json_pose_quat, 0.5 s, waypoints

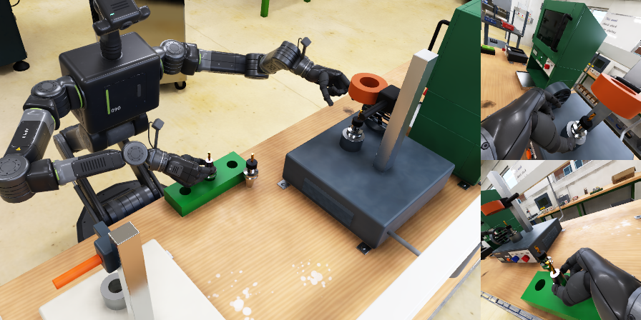R 526 30 88, -2 87 -49, 100 3 3, 7, tips 16 31 124, 16 62 125, 6 45 63, -10 43 56, -22 42 50. L 653 447 224, 86 -26 -44, -30 -95 -2, 45, tips 16 -5 125, 15 -88 126, 7 -43 74, -10 -40 66, -21 -39 59. Camera 1233 -538 962, -52 51 -68, 66 75 6
{"right": {"position": [0.526, 0.030, 0.088], "rotation": [0.354, -0.596, -0.625, -0.358], "gripper": 0.007, "thumb": [0.016, 0.031, 0.124], "index": [0.016, 0.062, 0.125], "middle": [0.006, 0.045, 0.063], "ring": [-0.010, 0.043, 0.056], "little": [-0.022, 0.042, 0.050]}, "left": {"position": [0.653, 0.447, 0.224], "rotation": [0.072, 0.838, -0.135, 0.524], "gripper": 0.045, "thumb": [0.016, -0.005, 0.125], "index": [0.015, -0.088, 0.126], "middle": [0.007, -0.043, 0.074], "ring": [-0.010, -0.040, 0.066], "little": [-0.021, -0.039, 0.059]}}

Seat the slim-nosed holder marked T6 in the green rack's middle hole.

{"right": {"position": [0.525, 0.030, 0.081], "gripper": 0.000, "thumb": [0.022, 0.069, 0.105], "index": [0.024, 0.022, 0.102], "ring": [-0.010, 0.044, 0.055]}, "left": {"thumb": [0.015, -0.006, 0.125], "index": [0.015, -0.089, 0.126], "middle": [0.007, -0.044, 0.073]}}
